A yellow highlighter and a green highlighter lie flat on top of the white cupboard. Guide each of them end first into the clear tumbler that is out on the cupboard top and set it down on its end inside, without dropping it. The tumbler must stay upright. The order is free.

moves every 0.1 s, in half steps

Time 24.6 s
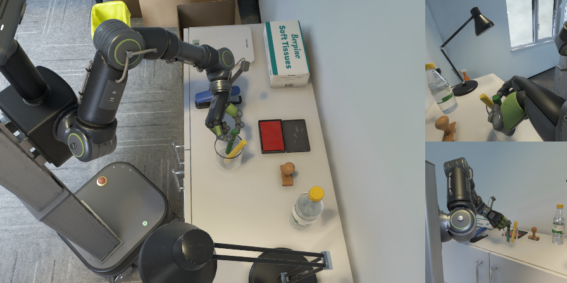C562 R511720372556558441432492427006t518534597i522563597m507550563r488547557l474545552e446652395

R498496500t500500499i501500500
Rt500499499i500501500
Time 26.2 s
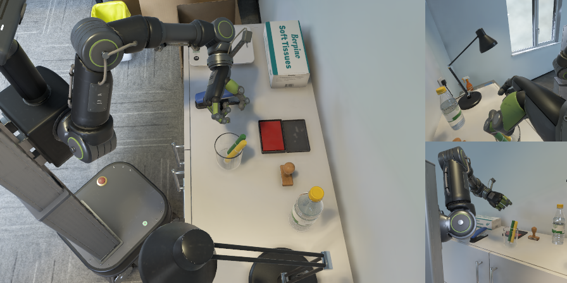C562 R510694372556558441432492427026t518522597i520578598m507550570r488547564l474544558e437645388

hold
hold
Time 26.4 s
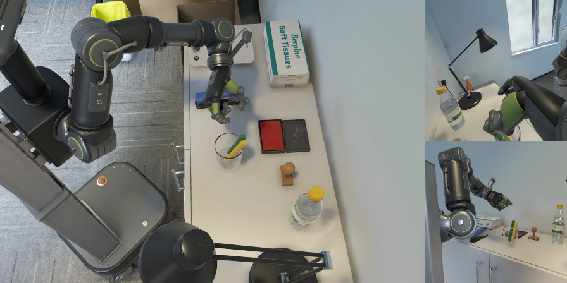C562 R510694372556558441432492427026t518522597i520578598m507550570r488547564l474544558e437645388

hold
hold
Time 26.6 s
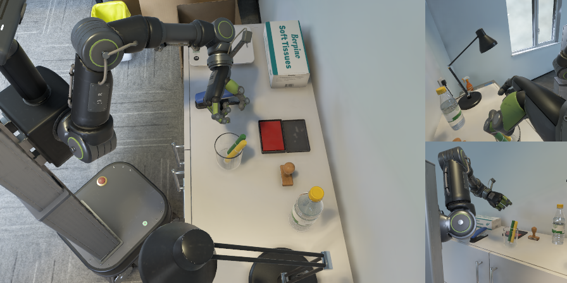C562 R510694372556558441432492427026t518522597i520578598m507550570r488547564l474544558e437645388

hold
hold
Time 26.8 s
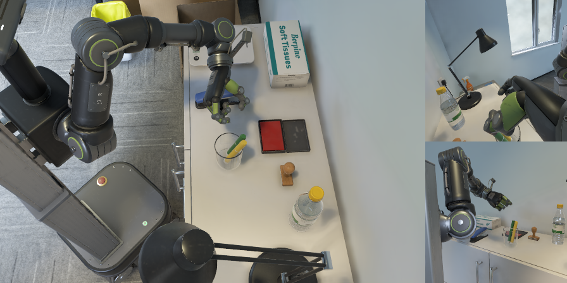C562 R510694372556558441432492427026t518522597i520578598m507550570r488547564l474544558e437645388

done
